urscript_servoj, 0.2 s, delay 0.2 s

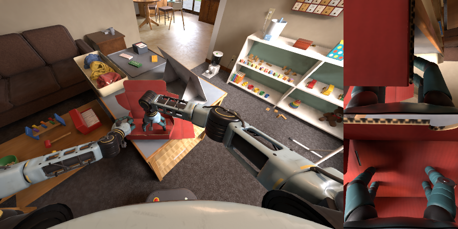R joints 66 -7 -84 54 65 -83 -27, 481 80 836, 0 0 -100, 2 100 0, 101, tips 19 -59 131, 19 58 132, -19 58 132, -19 -59 131. L joints 32 64 -74 125 -16 -58 2, 497 223 887, 87 -1 -49, 0 100 -3, 7, tips 18 12 129, 19 -11 130, -19 -3 128, -19 11 130. Torso joints 719. Base. Head -3 53. Camera 125 -3 1415, 61 -3 -79, -5 -100 0
servoj([1.1458, -0.1244, -1.4622, 0.9502, 1.1365, -1.4493, -0.4778]) # right
rq_move(25) # right
set_thumb([0.019, -0.059, 0.131]) # right
set_index([0.019, 0.058, 0.132]) # right
set_middle([-0.019, 0.058, 0.132]) # right
set_ring([-0.019, -0.059, 0.131]) # right
servoj([0.5664, 1.1227, -1.2866, 2.1784, -0.2708, -1.0133, 0.0374]) # left
rq_move(239) # left
set_thumb([0.018, 0.012, 0.129]) # left
set_index([0.019, -0.011, 0.130]) # left
set_middle([-0.019, -0.003, 0.128]) # left
set_ring([-0.019, 0.011, 0.130]) # left
set_torso([0.719])
set_base([0.000, 0.000, 0.0000])
set_head([-0.0506, 0.9188])

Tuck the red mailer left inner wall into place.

servoj([1.1337, -0.1361, -1.4696, 0.9186, 1.1307, -1.4298, -0.4900]) # right
rq_move(23) # right
servoj([0.5672, 1.1213, -1.2875, 2.1693, -0.2674, -1.0054, 0.0349]) # left
rq_move(255) # left
set_thumb([0.018, 0.011, 0.129]) # left
set_index([0.019, -0.006, 0.129]) # left
set_middle([-0.019, -0.003, 0.129]) # left
set_ring([-0.019, 0.008, 0.129]) # left
set_base([0.000, 0.000, 0.0003])
